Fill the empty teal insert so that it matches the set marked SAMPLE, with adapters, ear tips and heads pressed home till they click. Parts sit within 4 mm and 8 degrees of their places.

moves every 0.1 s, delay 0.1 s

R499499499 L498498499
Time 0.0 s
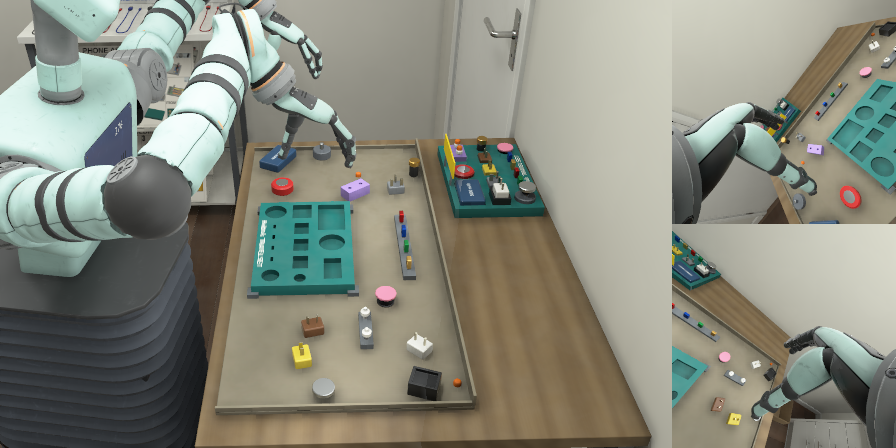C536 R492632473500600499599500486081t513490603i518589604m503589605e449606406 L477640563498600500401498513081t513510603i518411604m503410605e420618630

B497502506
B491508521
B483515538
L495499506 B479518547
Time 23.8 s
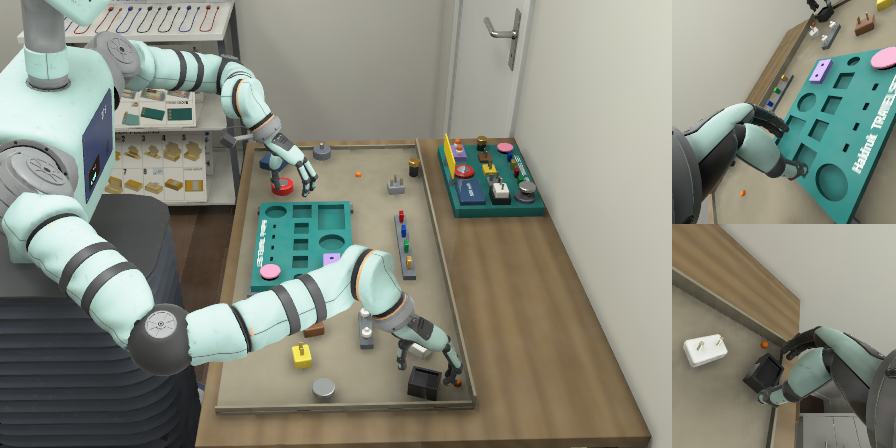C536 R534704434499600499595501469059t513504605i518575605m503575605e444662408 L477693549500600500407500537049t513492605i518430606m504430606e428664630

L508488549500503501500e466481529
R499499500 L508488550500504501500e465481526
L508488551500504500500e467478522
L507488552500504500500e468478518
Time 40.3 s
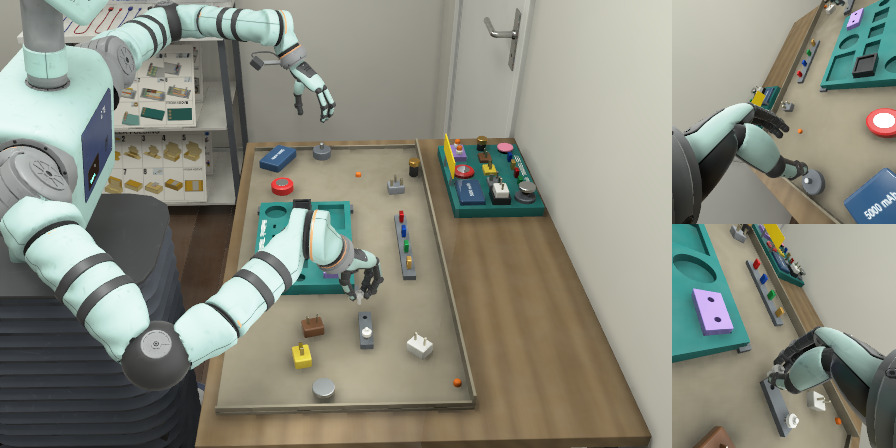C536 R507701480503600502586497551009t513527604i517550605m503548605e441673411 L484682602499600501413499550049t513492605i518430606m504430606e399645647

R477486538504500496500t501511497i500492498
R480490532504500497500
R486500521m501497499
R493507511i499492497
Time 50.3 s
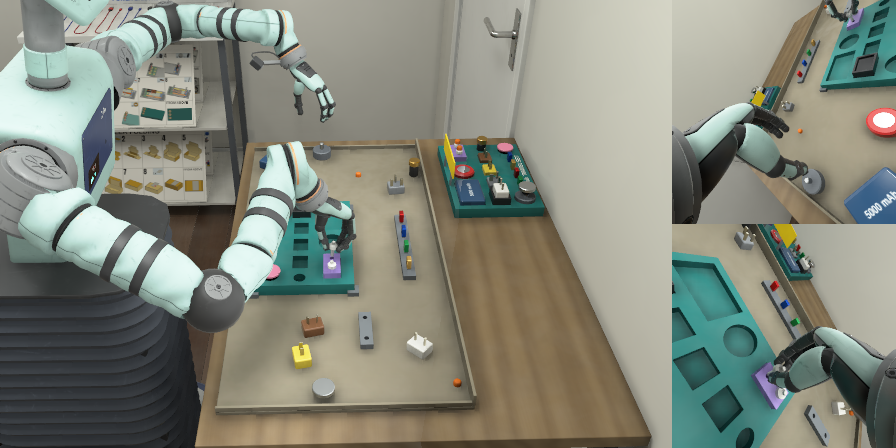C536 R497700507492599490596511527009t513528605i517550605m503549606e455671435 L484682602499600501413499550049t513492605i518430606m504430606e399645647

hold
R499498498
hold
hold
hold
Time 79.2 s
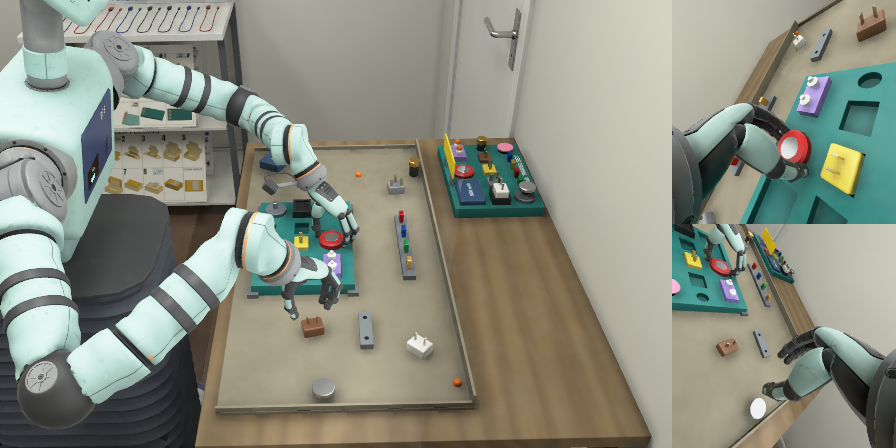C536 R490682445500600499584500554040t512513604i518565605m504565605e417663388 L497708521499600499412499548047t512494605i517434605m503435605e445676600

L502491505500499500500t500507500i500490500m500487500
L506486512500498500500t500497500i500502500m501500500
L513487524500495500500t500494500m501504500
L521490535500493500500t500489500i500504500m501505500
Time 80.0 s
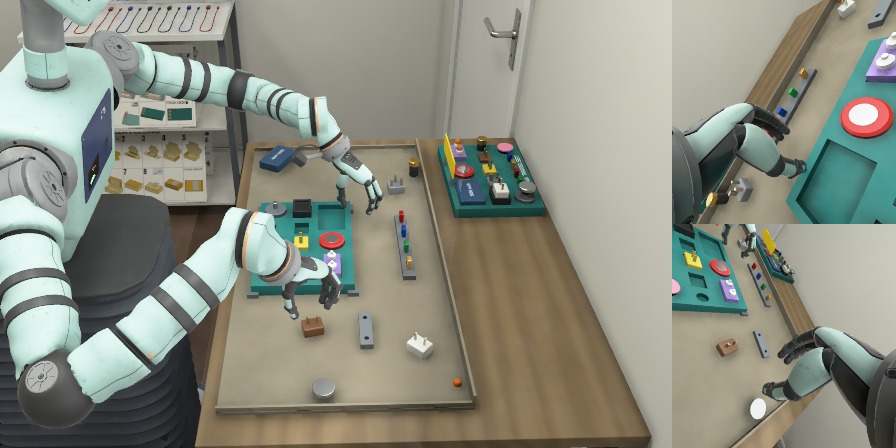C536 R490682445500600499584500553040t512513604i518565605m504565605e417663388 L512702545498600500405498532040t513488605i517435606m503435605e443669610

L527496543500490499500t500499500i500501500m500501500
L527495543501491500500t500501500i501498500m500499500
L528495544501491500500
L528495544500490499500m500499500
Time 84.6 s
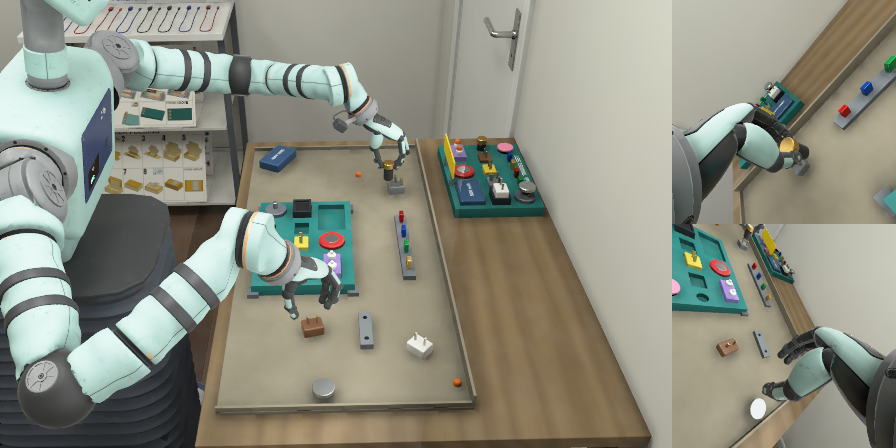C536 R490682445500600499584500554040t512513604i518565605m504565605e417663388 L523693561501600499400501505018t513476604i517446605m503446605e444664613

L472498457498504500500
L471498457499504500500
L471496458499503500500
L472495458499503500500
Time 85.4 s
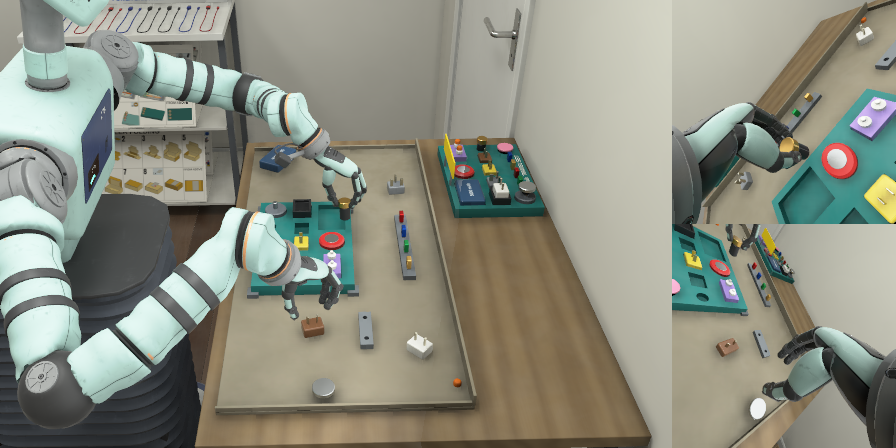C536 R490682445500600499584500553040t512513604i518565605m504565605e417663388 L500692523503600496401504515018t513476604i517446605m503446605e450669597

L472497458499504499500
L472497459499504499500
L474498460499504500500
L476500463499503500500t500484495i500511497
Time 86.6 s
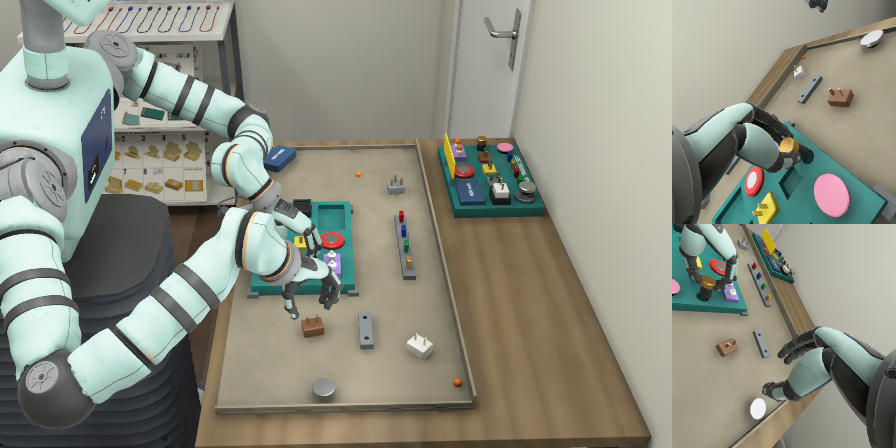C536 R490682445500600499584500554040t512513604i518565605m504565605e417663388 L482699494505600494403506523018t512476604i518446605m503446605e451675576

hold
hold
hold
L499498502
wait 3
L498501500500500499500
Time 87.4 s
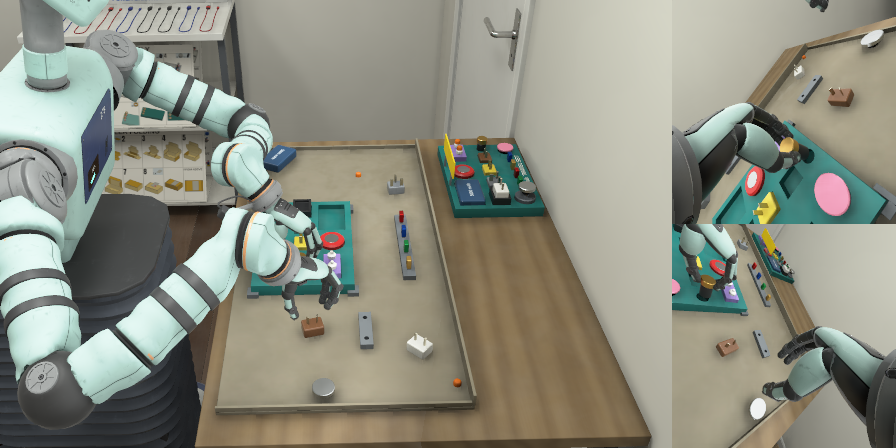C536 R490682445500600499584500554040t512513604i518565605m504565605e417663388 L482699495505600494403506523018t512476604i518446605m503446605e451675576

L497504499500500498500
L497503500500499498500
L498502501
L498501502
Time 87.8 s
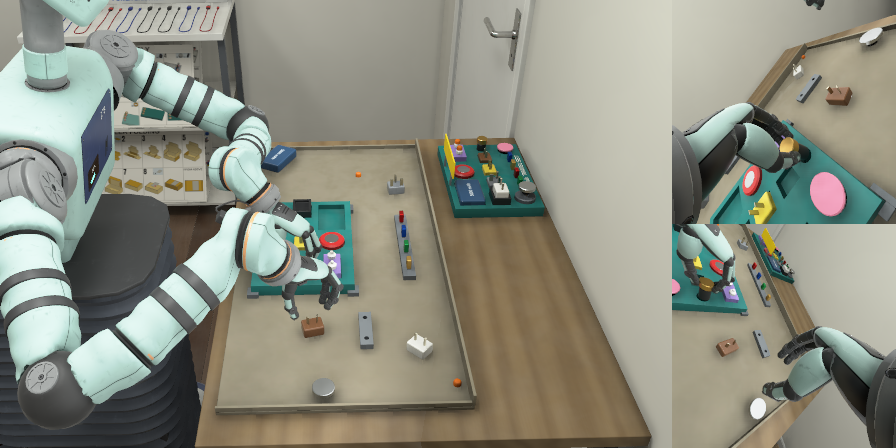C536 R490682445500600499584500554040t512513604i518565605m504565605e417663388 L482701494507600495403508522018t512476604i518446605m503446605e450677576

L497500503
L497500503501500500500
Le502496500
L499500500502501502500
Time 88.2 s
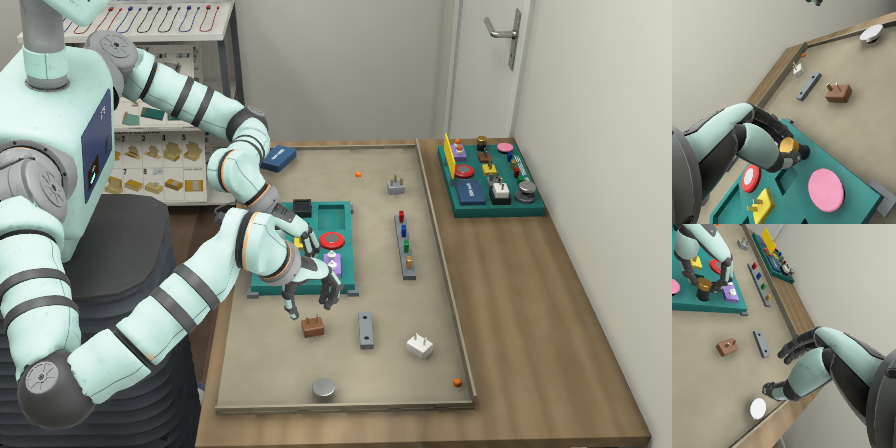C536 R490682445500600499584500554040t512513604i518565605m504565605e417663388 L481702495507600495403508523018t512476604i518446605m503446605e450676576

L500500499503500504500
L501501499503500504500
L501501499503500503500
L500501499
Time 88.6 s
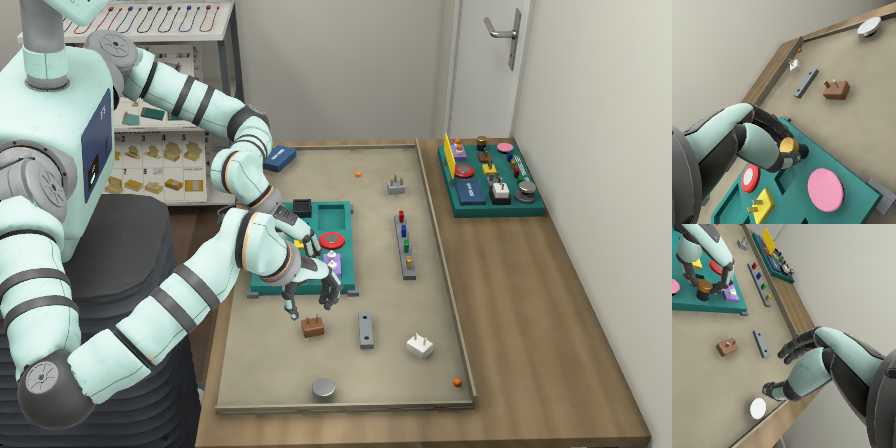C536 R490682445500600499584500553040t512513604i518565605m504565605e417663388 L482703494502600500403502523018t512476604i518446605m503446605e451675574

L499501500
L499501501
hold
hold
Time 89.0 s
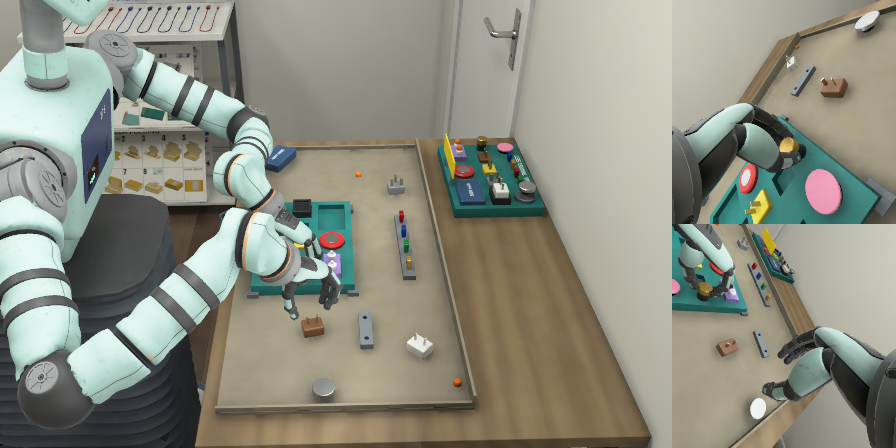C536 R490682445500600499584500554040t512513604i518565605m504565605e417663388 L482704494501600501403501523018t512476604i518446605m503446605e451675573

hold
Lt501492498i500506498m501504498
L499499501t500501500i500501500m500501500
Li500499500m500499500
Lt500501500i500498500m500498500
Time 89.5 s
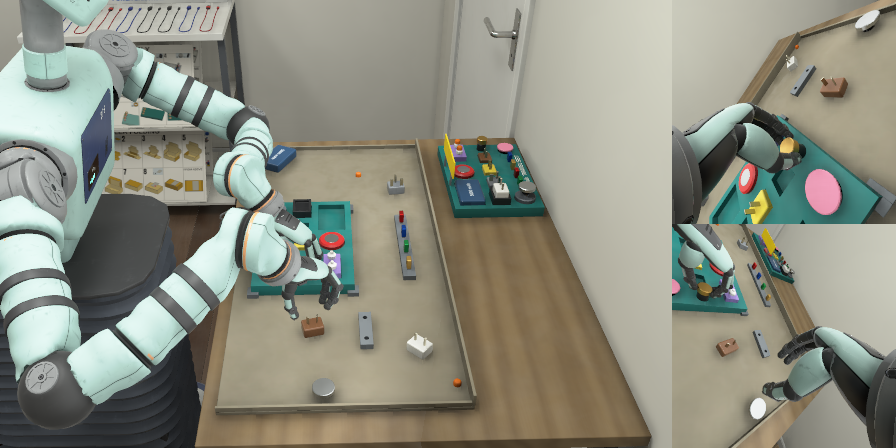C536 R490682445500600499584500554040t512513604i518565605m504565605e417663388 L482704494501600501403501523020t512479604i518446605m503446606e451675573

L499498501t500501500i500497500m500497500
L499496501t500502500i500497500m500497500
L500489503t500507500i500492500m500492500
L503482508500499500500t501502500i500497500m500497500
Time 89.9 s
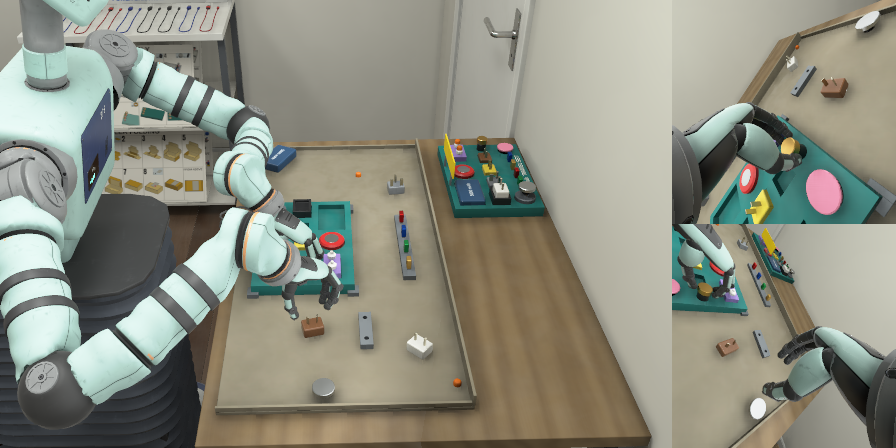C536 R490682445500600499584500554040t512513604i518565605m504565605e417663388 L482702494501600501403501523027t512481604i518441605m503441606e452674573

L511484519500497500500t501506500i500494500m501494500
L519489531500496500500t501509500i500491500m501491500
L524495540500495501500
L525499545500495501500
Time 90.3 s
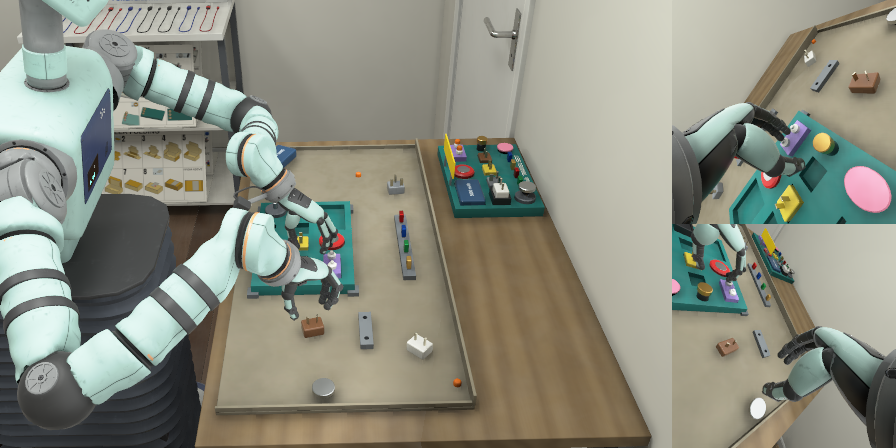C536 R490682445500600499584500554040t512513604i518565605m504565605e417663388 L490698506500600500402500517045t513489604i518432606m504432606e452672583

L526500547500494500500t500502500
L526500547500494500500
L526501547500494500500
L527500547500494500500
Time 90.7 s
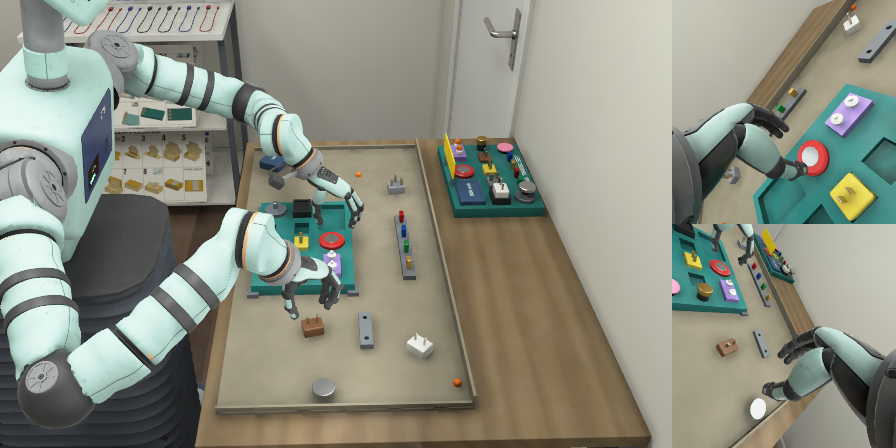C536 R490682445500600499584500554040t512513604i518565605m504565605e417663388 L502699527500600500400500509049t513491604i518430605m504430606e449671597

L527500547500494500500
L526500547500494500500
L527501546500494500500
L528501546500494500500
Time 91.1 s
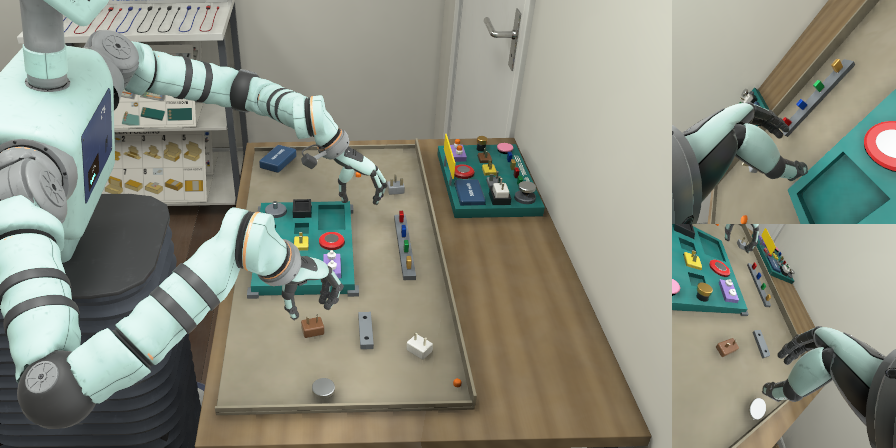C536 R490682445500600499584500553040t512513604i518565605m504565605e417663388 L514700547499600500400499500049t513491604i518430605m504430606e445668607

L527500545500494499500
L526499544500494499500
L525501543500494500500
L522503539500495500500
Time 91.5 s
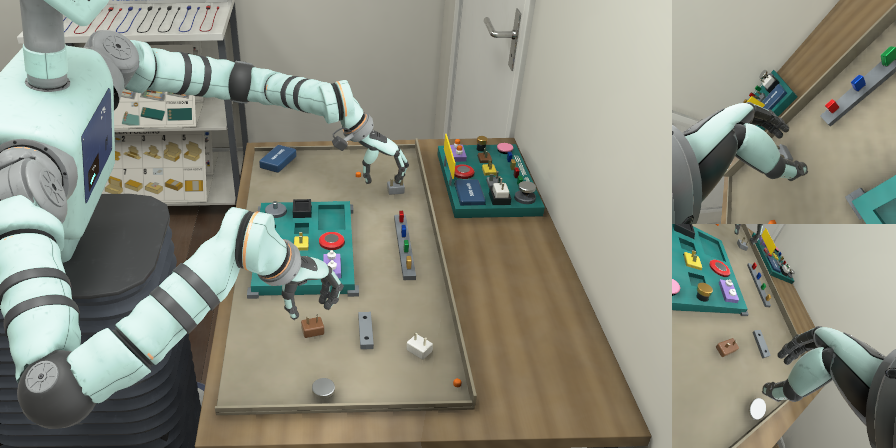C536 R490682445500600499584500554040t512513604i518565605m504565605e417663388 L526701567498600499400498491049t513491604i518430605m504430606e444666611

L515506528501496499500
L509508516
L503506507500499499500
hold
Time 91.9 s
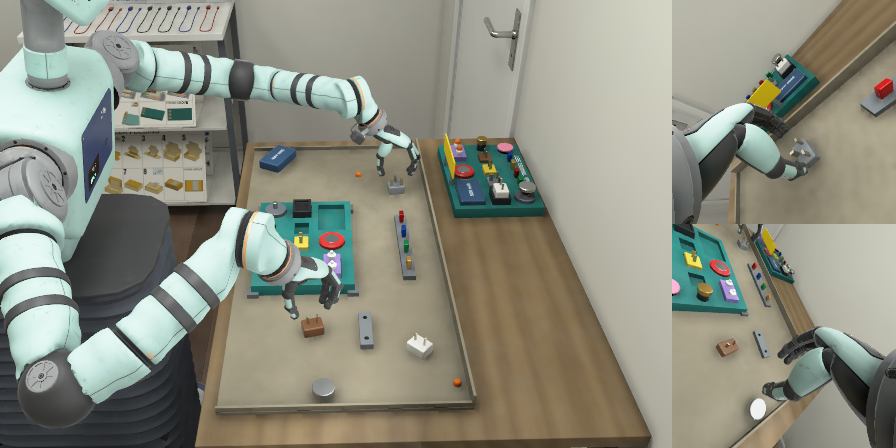C536 R490682445500600499584500554040t512513604i518565605m504565605e417663388 L531704576499600500401499487049t513491604i518430605m504430606e444666612

hold
hold
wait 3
L499498499
hold
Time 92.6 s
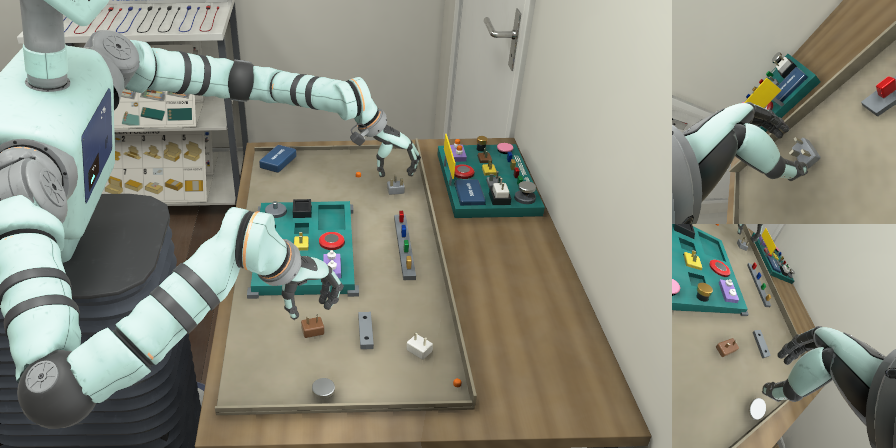C536 R490682445500600499584500554040t512513604i518565605m504565605e417663388 L531704576499600500401499487049t513491604i518430605m504430606e443666612

hold
hold
L499506500e502500498
L499514501500500501500
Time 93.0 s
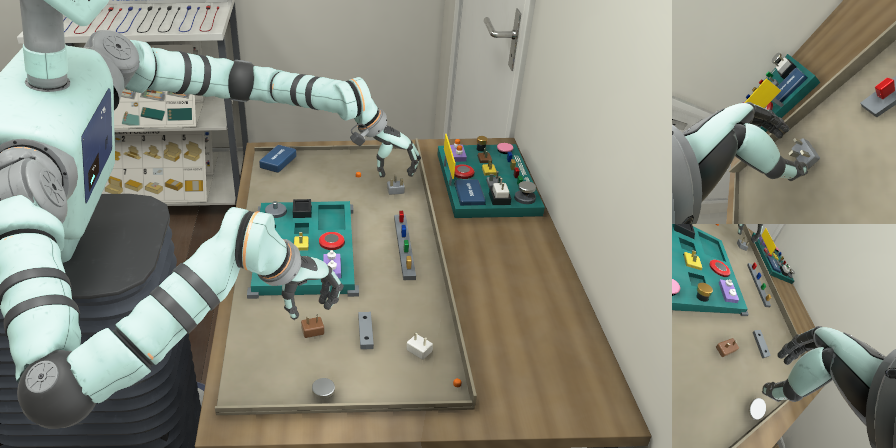C536 R490682445500600499584500554040t512513604i518565605m504565605e417663388 L531705575499600499401499487049t513491604i518430605m504430606e444666612

L500516501
L500515500
L499509501
hold
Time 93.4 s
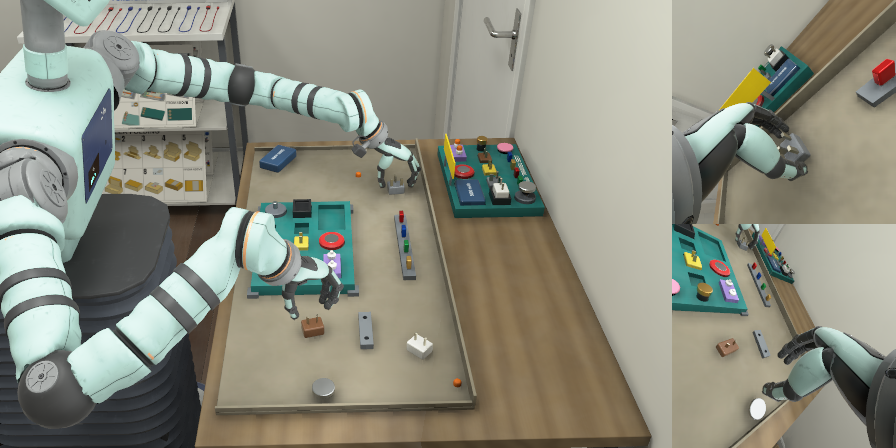C536 R490682445500600499584500554040t512513604i518565605m504565605e417663388 L532712575498600499401498487049t513491604i518430605m504430606e443668611

hold
Lt500496500i500503500m500503500
Lt500494500i500505500m500505500
L499499501m500505500
Lt500495500i500505500m500506500
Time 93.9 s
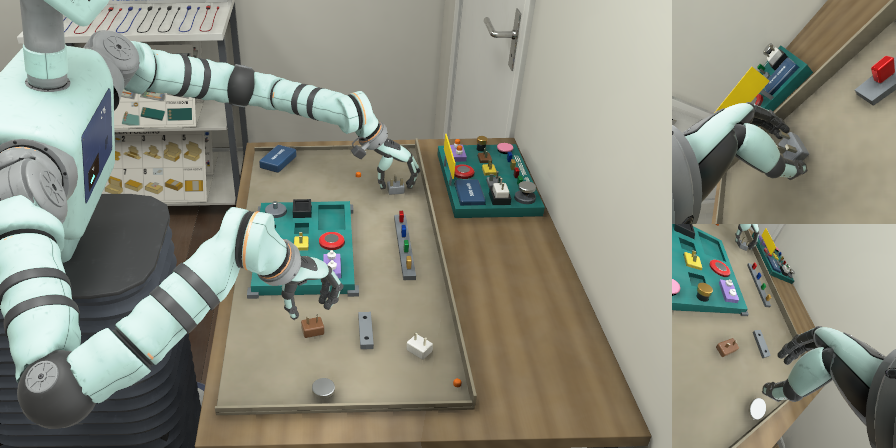C536 R490682445500600499584500554040t512513604i518565605m504565605e417663388 L532712575498600500401498487042t513488604i518433605m504433606e443668611

Lt500496500i500505500m500506500
Lt500496500i500505500m500506500
Lt500496500i500505500m500506500
Lt500497499i500502499m500502499
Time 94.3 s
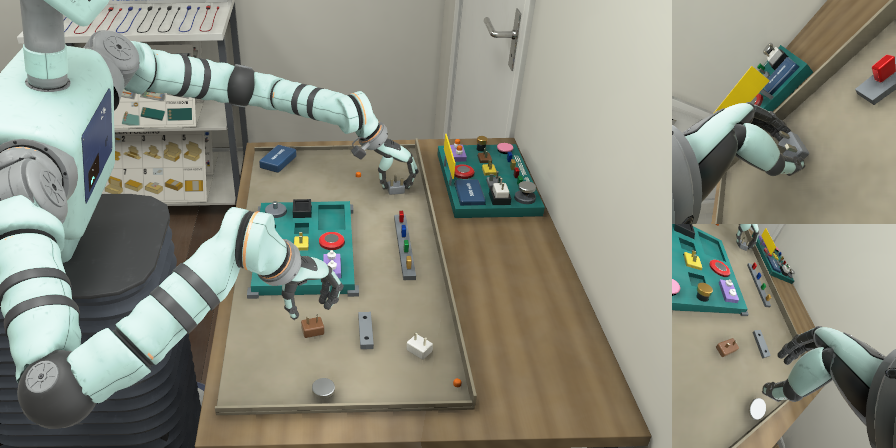C536 R490682445500600499584500554040t512513604i518565605m504565605e417663388 L532712576498600500401498487034t513485605i518438606m504439606e443668611

Lt501489498i499506498m500503498
Lt501481495i499510497m500505497
Lt501479495i499512497m500507498
Li500513497
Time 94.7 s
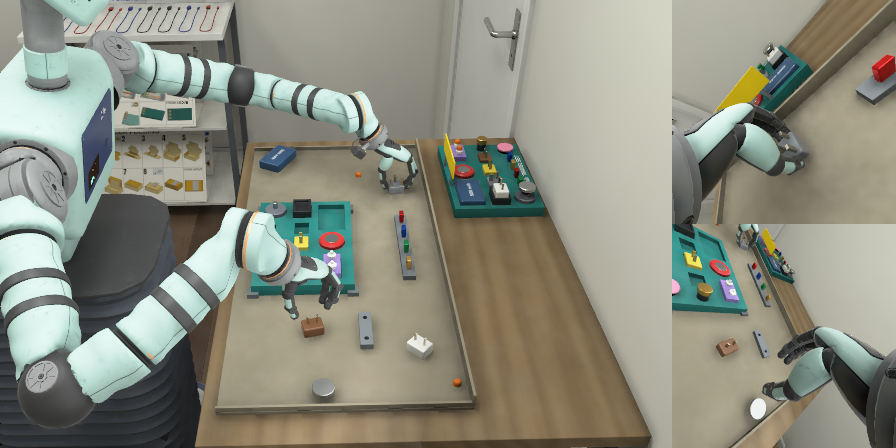C536 R490682445500600499584500554040t512513604i518565605m504565605e417663388 L532712576498600500401498487031t513483604i518440605m504439605e443668611

Lm500508498
hold
L499497500
L498493498500501500500
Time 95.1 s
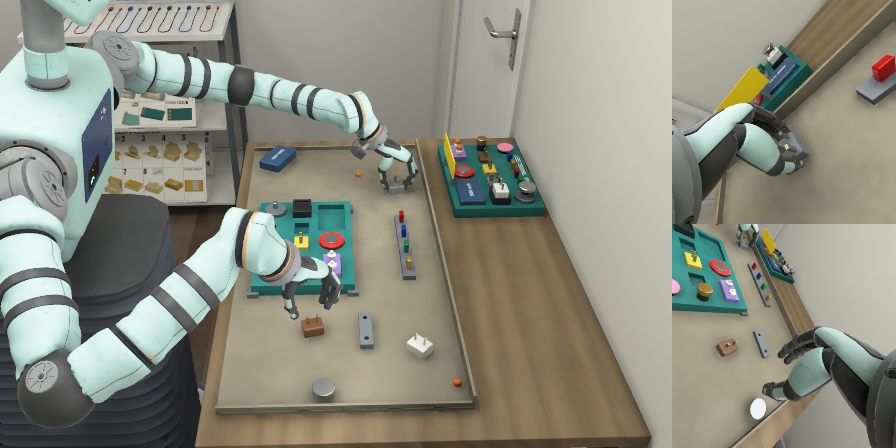C536 R490682445500600499584500554040t512513604i518565605m504565605e417663388 L532712576498600500401498487031t513483604i518440605m504440605e443668611

L497488496500503500500
L494488492500507500500
L492491487500511500500
L490494483500515500500
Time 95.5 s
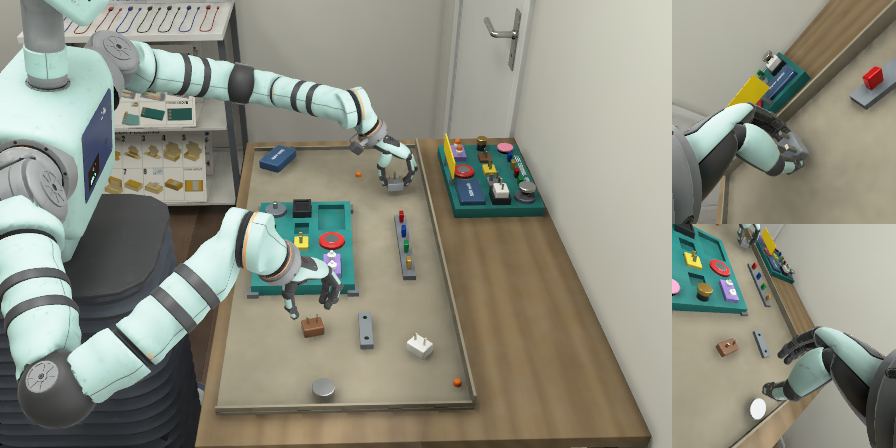C536 R490682445500600499584500554040t512513604i518565605m504565605e417663388 L530708573498600500400498495031t513483604i518440605m504440605e443667612

L489495480500517500500
L489495479499517500500
L489495479499517500500
L489496480500518500500
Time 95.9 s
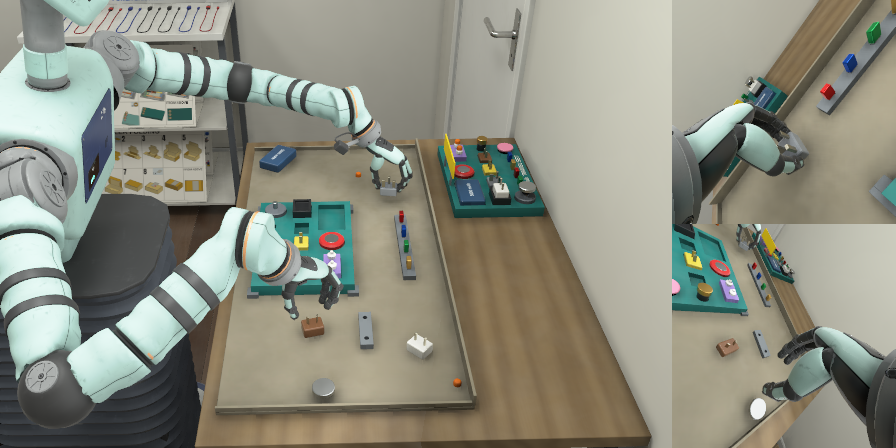C536 R490682445500600499584500554040t512513604i518565605m504565605e417663388 L526707564498600500402498520031t513483604i518440605m504440605e443667612

L489497479500518500500
L489497479499517500500
L489496479499517500500
L489497480500517500500
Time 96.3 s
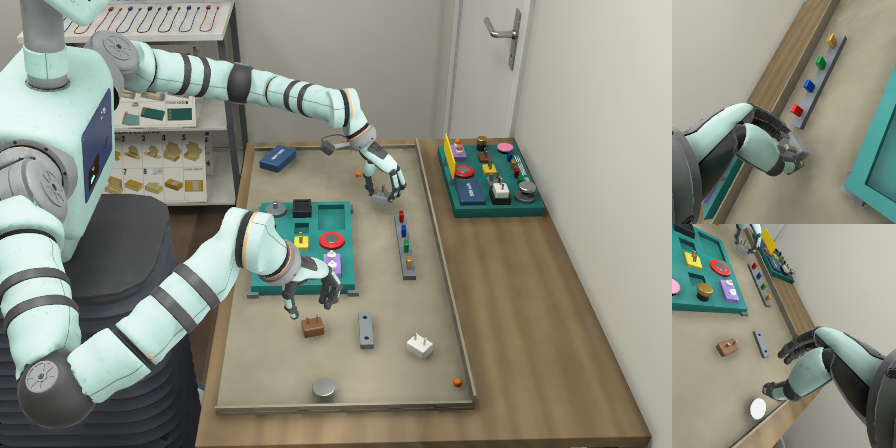C536 R490682445500600499584500554040t512513604i518565605m504565605e417663388 L521706554499600501411499545031t513483604i518440605m504440605e443668611

L489499481500516500500
L491502483499514501500
L493504486499511501500
L495508491500507500500
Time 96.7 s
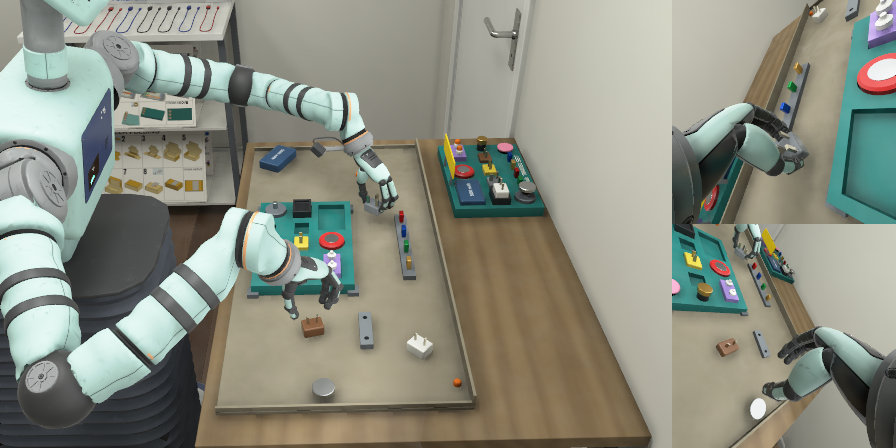C536 R490682445500600499584500554040t512513604i518565605m504565605e417663388 L517707546498600501423498564031t513483604i518440605m504440605e444669609

L496510496500504500500
L497506498
L499501500
hold
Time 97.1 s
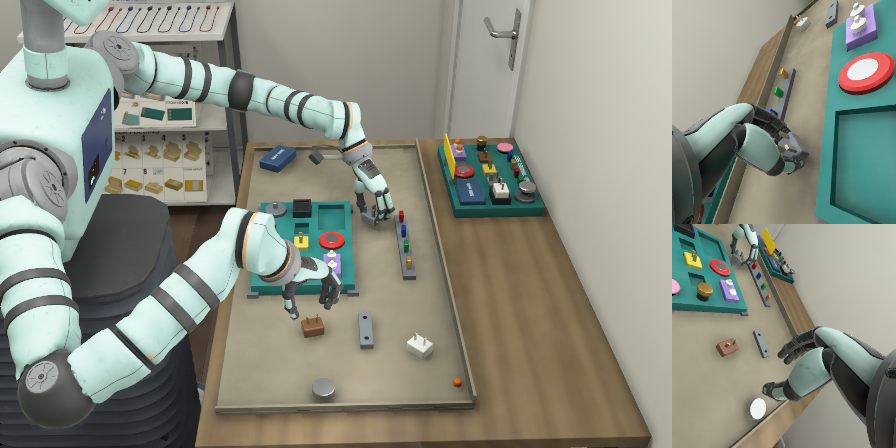C536 R490682445500600499584500554040t512513604i518565605m504565605e417663388 L516710544498600501427498568031t513483604i518440605m504440605e444670608

L499498501
hold
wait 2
L499498502
hold
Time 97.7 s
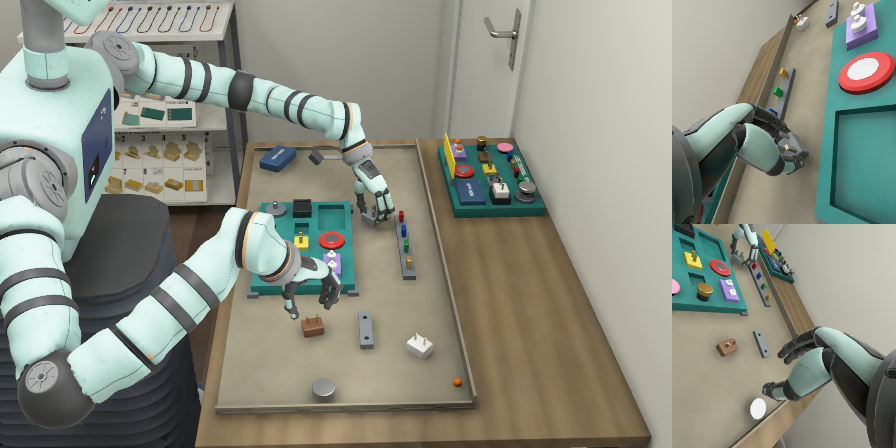C536 R490682445500600499584500554040t512513604i518565605m504565605e417663388 L516710544498600501427498568031t513483604i518440605m504440605e444670608

hold
hold
L500501499499501501500
L501503499498502502500
L501502500
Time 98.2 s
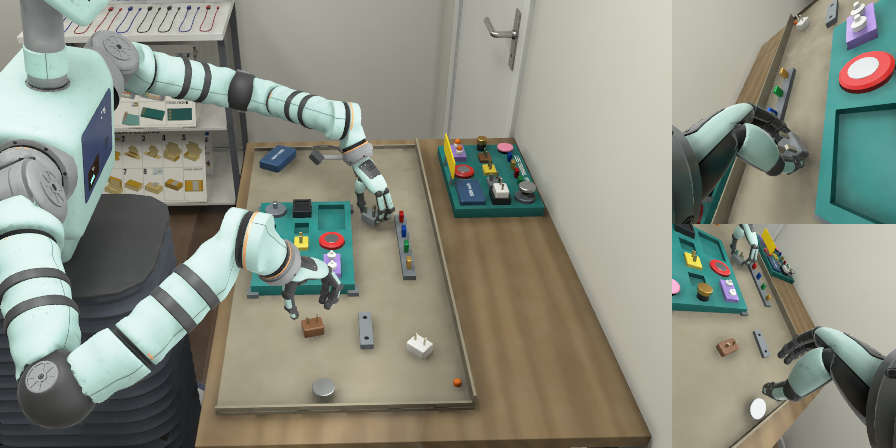C536 R490682445500600499584500554040t512513604i518565605m504565605e417663388 L517711544497600500428498569031t513483604i518440605m504440605e444671607

L500501500
hold
hold
hold
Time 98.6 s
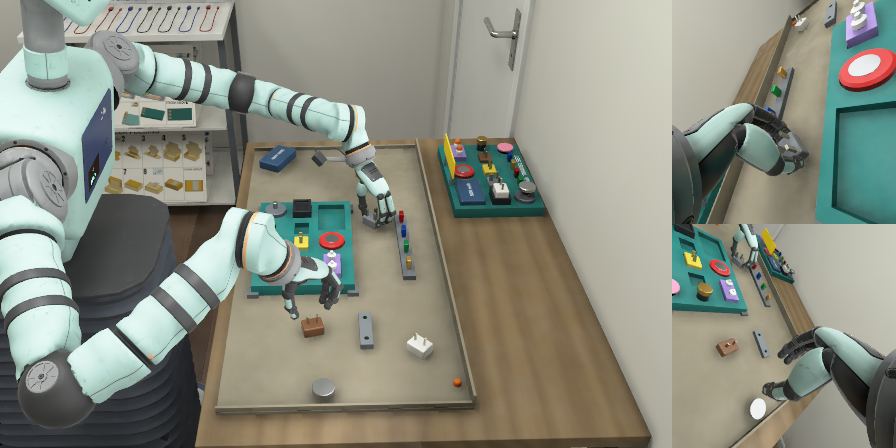C536 R490682445500600499584500554040t512513604i518565605m504565605e417663388 L517712544497600499428498570031t513483604i518440605m503440605e444671607

R501498509500499500500 L499500501t501489498i499506499m500504499
R504499520 Lt500499500i500501500m500501500
R508501531500498500500 Lt500501500i500499500m500499500
R511504540500497500500e531512523 L499499500t500502500i500499500m500498500
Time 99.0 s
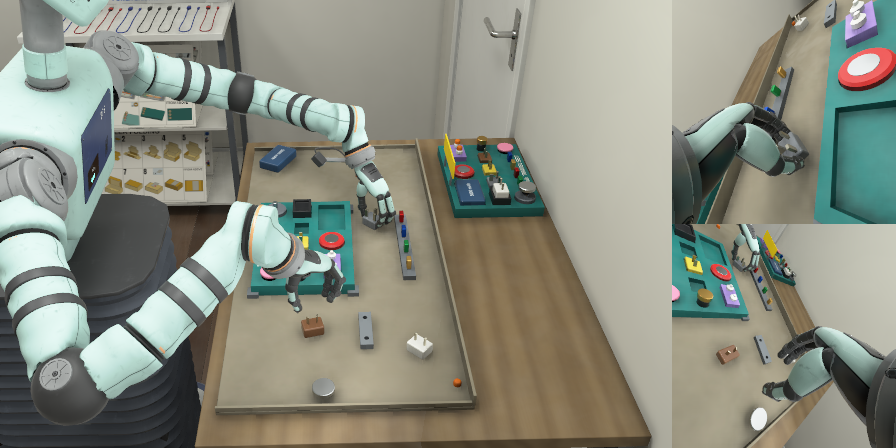C536 R492683453500600499583501555040t512513604i518565605m504565605e423664391 L517712544497600499428498570034t513485604i518439605m503439605e444671607

R513506545500497499500e533516529 L499498500t500502500i500498500m500497500
R514507547500497499500e533515533 L499496500t500502500i500497500m500497500
R514507547500497500500e532513535 L498488500t500505500i500493500m500493500
R513506547500497499500 L497479501
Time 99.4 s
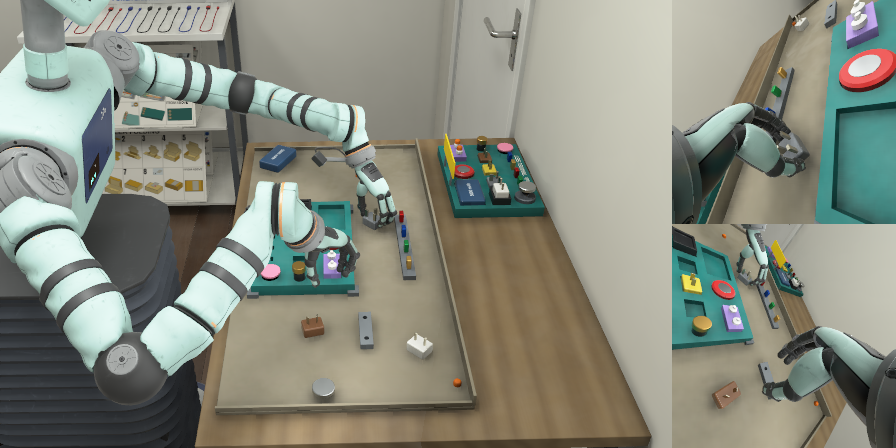C536 R498686473500600499581501559040t512513604i518565605m504565605e438670405 L517710543497600499428498569040t512488604i518435605m503435605e445670607

R512506548500497499500 L497474503t500503500m500496500
R511507549501497499500 L496472507500499501500
R511508549501496499500 L490474517500498501500
R512507549501496499500 L484477527500497500500
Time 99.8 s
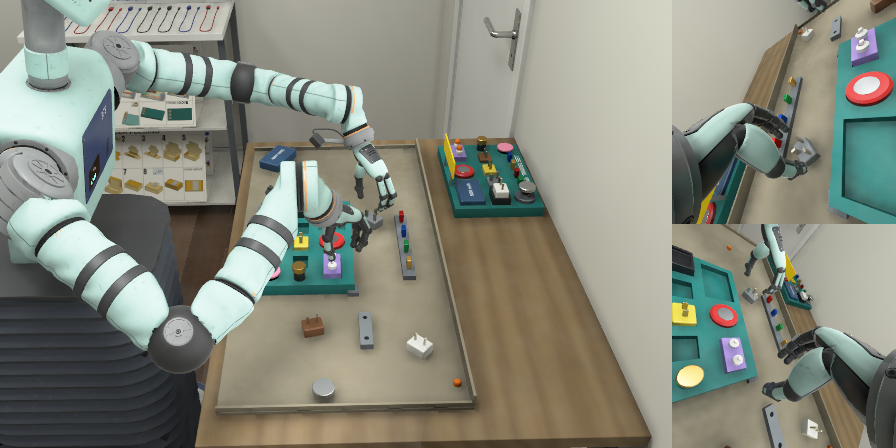C536 R504690494500600499578501563040t512513604i518565605m504565605e448672422 L515700547496600499427498568047t512491604i518431605m503431605e444665612

R512507549500497499500 L479482536500496499500
R511508548500497499500e513505545 L476485542500495500500
R510508548501497499500 L475486543500495500500
R511507547501497499500 L476487542501495500500
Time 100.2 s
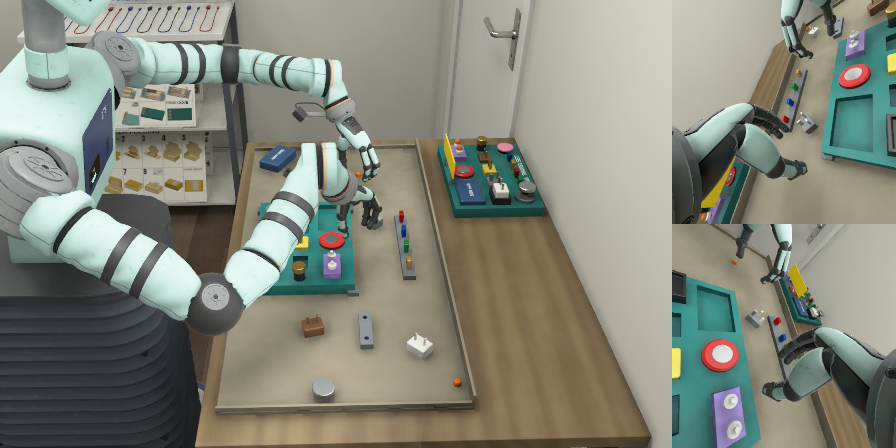C536 R509694516500600498574501567040t512513604i518565605m504565605e455673441 L505693564498600499422499563047t512491604i518431605m503431605e433660627

R512506547501497499500 L476487543501495500500
R512506546501497499500 L475486544501495501500
R511508542501497499500 L475486544501495501500
R509510536500498499500 L476486542500495500500
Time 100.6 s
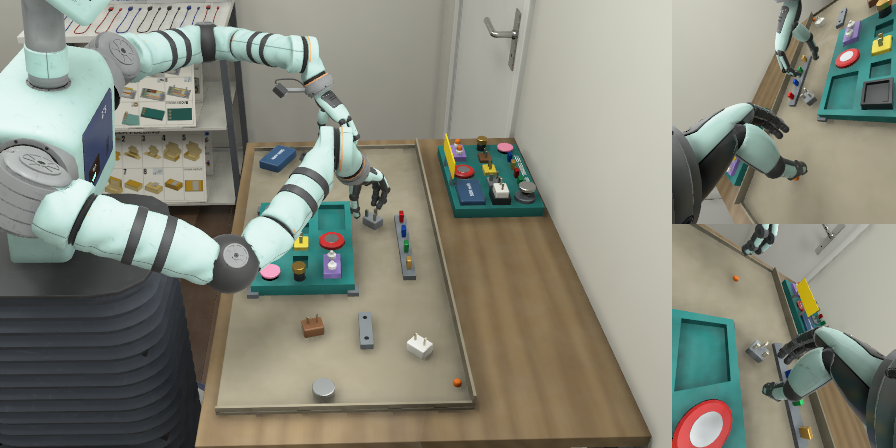C536 R515698536500600499571501570040t512513604i518565605m504565605e458669460 L495687584498600500418499557047t512491604i518431605m503431605e417651640

R506510525501499499500 L477487540501495500500
R503510514501499499500 L479489537501495500500
R501506505 L484492527500496500500
L489495517
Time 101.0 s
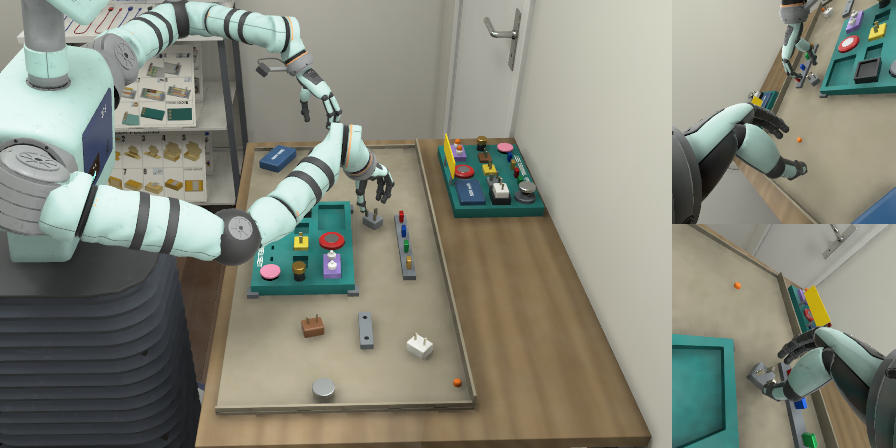C536 R517702544500600499570501572040t512513604i518565605m504565605e457668469 L486683599499600500414499551047t512491604i518431605m503431605e402639646

L494497508501499500500
hold
L499498500
hold
hold
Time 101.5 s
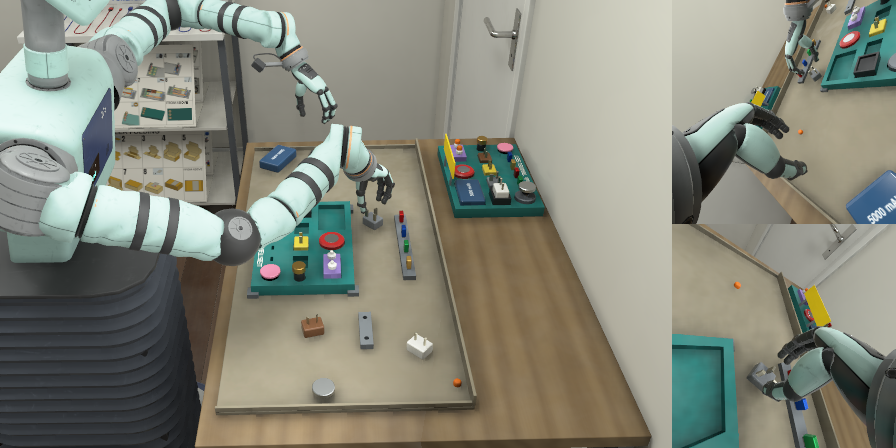C536 R517702544501600499570500572040t512513604i518565605m504565605e457668469 L485683602499600501413499550047t512491604i518431605m503431605e400637647

hold
hold
R498498498 L499499498
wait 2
R499498499
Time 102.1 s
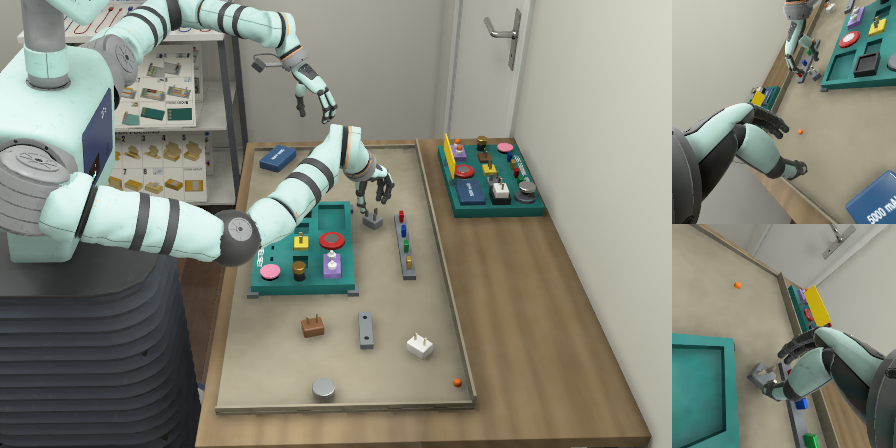C536 R517702544501600499570500572040t512513604i518565605m504565605e457668469 L485683601499600501413499550047t512491604i518431605m503431605e400637647

L498498499
R499502499
R500510498
R500517498 L499498499
R499519499
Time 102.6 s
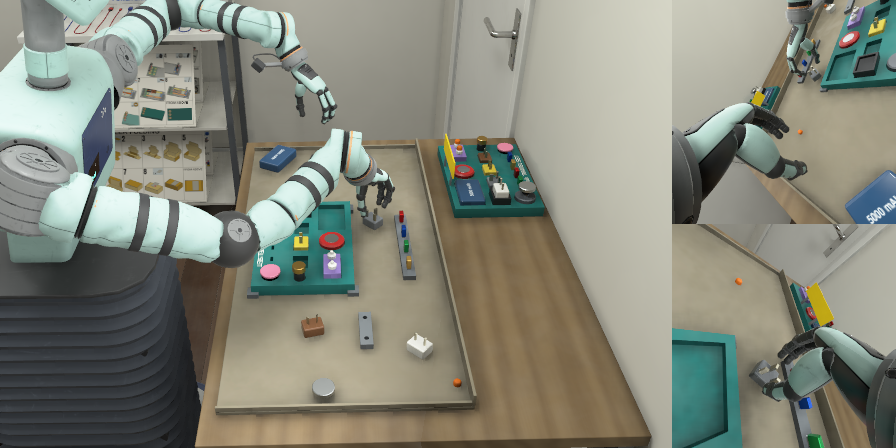C536 R517707544501600499570500572040t512513604i518565605m504565605e456670469 L485683601499600501413499550047t512491604i518431605m503431605e400637647

R499514500
R499505500
R499500499
hold
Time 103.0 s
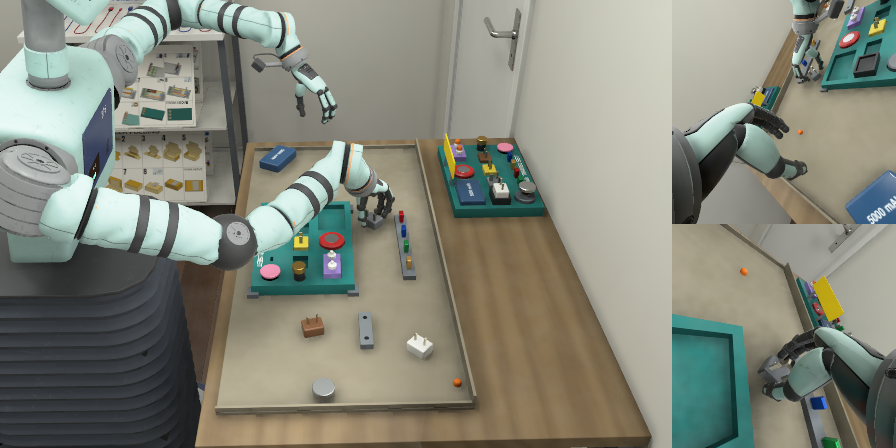C536 R517711544501600499570500572040t512513604i518565605m504565605e455671470 L485683601499600501413499550047t512491604i518431605m503431605e400637647

Rt500506500i500495500m499495500
hold
R499499499m500495500
Rt500504500i500496500m500494500
Rt500504500i500496500m500495500
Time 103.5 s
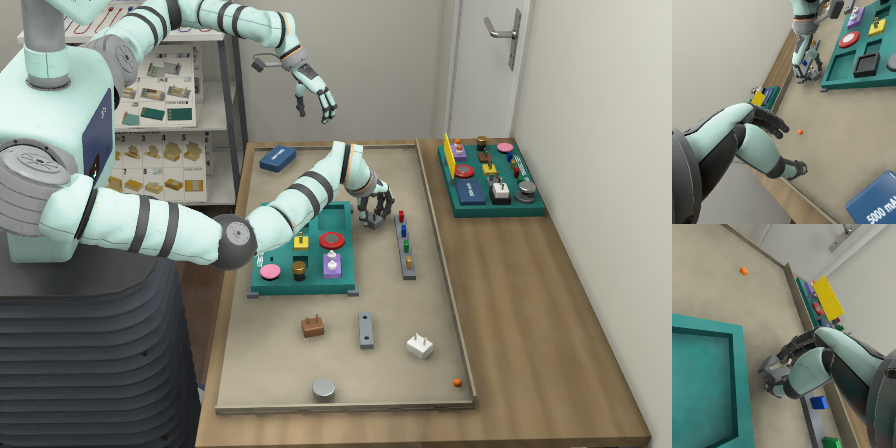C536 R517711544501600499570500572029t513518604i518560605m503560605e455671470 L485683601499600501413499550047t512491604i518431605m503431605e400637647

Rt500504500i500496500m500494500
Rt500499500i500498500m500500499
Rt501507498i499496499m500497498
Rt501516496i499492498m500495498
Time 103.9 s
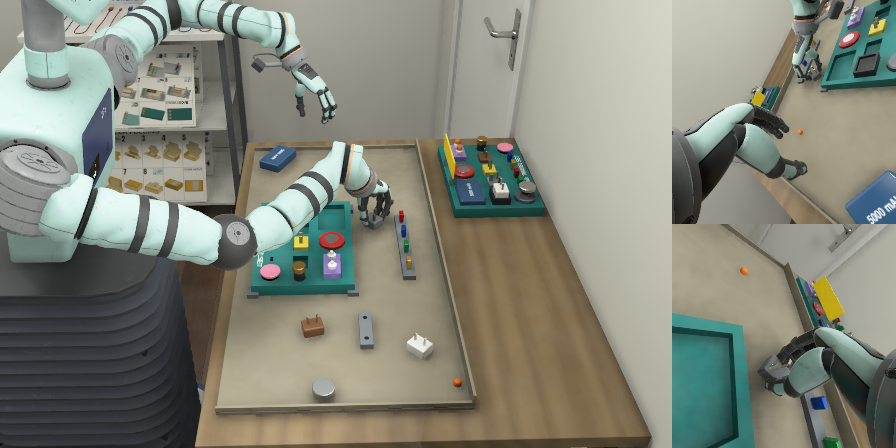C536 R517711544501600499570500572026t513519605i518557605m503557605e455671470 L485683601499600501413499550047t512491604i518431605m503431605e400637647

Rt502522494i499488497m500493498
Rt501520494
Rt501520494i500487496m501491497
hold
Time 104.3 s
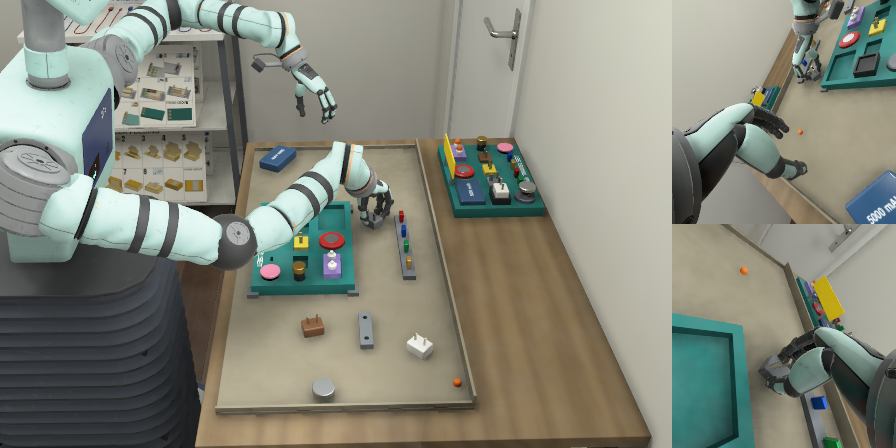C536 R517711544501600499570500572023t513522604i517557605m503557605e455671470 L485683601499600501413499550047t512491604i518431605m503431605e400637647

hold
R499493499
R498485499
R494480497500503500500
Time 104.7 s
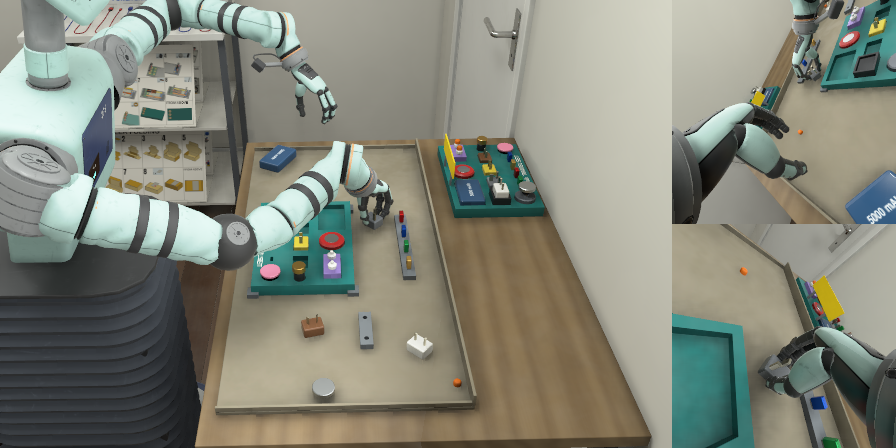C536 R517710544501600499570500572023t513521604i518556605m504557605e456670469 L485683601499600501413499550047t512491604i518431605m503431605e400637647

R488478495500507499500
R481481493499511498500
R475487491498515498500
R471493492498517498500e497508491
